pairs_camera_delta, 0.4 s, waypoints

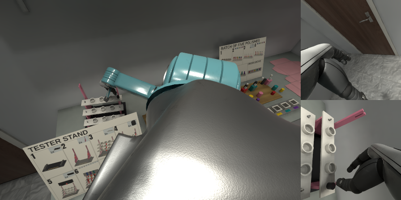R -211 -53 789, 21 36 91, -83 -43 37, 14, tips 24 27 125, 16 67 126, 6 44 74. L -475 252 44, 0 65 76, 95 25 -21, 96, tips 15 12 123, 21 -106 124, 4 -106 125. Base. Head -71 50. Camera 749, 0 -65 -76

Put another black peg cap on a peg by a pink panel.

R: position x=+40 y=+3 z=-64 rotation rx=-1.9 ry=-4.9 rz=-6.6 grip=+1 thumb thumb_x=-8 thumb_y=-1 thumb_z=+0 index index_x=+0 index_y=+0 index_z=+0 middle middle_x=+0 middle_y=+0 middle_z=+0 | L: position x=+0 y=+0 z=+0 | base forward=+0 left=+0 turn_left=+0.0
